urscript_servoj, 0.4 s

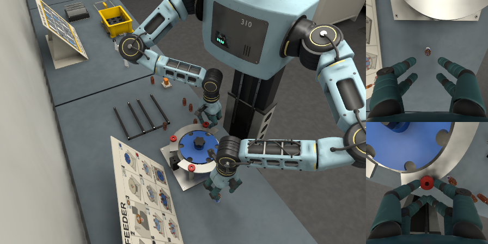R joints 62 19 -117 128 -133 81 25, 177 -29 943, 0 0 -100, 7 -100 0, 21, tips 18 -19 131, 19 19 131, -19 5 130, -19 -5 130. L joints 64 56 -94 113 65 -73 43, 391 209 964, 0 0 -100, -95 31 0, 40, tips 19 28 131, 19 -29 131, -19 -28 131, -19 28 131. Torso joints 877. Base. Camera 742 396 1753, -46 -47 -76, -70 71 -2
servoj([1.0900, 0.3237, -2.0427, 2.2282, -2.3193, 1.4176, 0.4342]) # right
rq_move(207) # right
set_thumb([0.018, -0.019, 0.131]) # right
set_index([0.019, 0.019, 0.131]) # right
set_middle([-0.019, 0.005, 0.130]) # right
set_ring([-0.019, -0.005, 0.130]) # right
servoj([1.1095, 0.9811, -1.6320, 1.9781, 1.1429, -1.2726, 0.7549]) # left
rq_move(163) # left
set_thumb([0.019, 0.028, 0.131]) # left
set_index([0.019, -0.029, 0.131]) # left
set_middle([-0.019, -0.028, 0.131]) # left
set_ring([-0.019, 0.028, 0.131]) # left
set_torso([0.877])
set_base([0.000, 0.000, 0.0000])

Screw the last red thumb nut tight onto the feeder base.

servoj([0.9957, 0.3397, -1.9643, 2.2106, -2.3528, 1.4845, 0.7572]) # right
rq_move(241) # right
set_thumb([0.018, -0.004, 0.125]) # right
set_index([0.019, -0.004, 0.120]) # right
set_middle([-0.019, -0.014, 0.118]) # right
set_ring([-0.019, 0.014, 0.119]) # right
servoj([1.1094, 0.9808, -1.6322, 1.9786, 1.1422, -1.2730, 0.7558]) # left
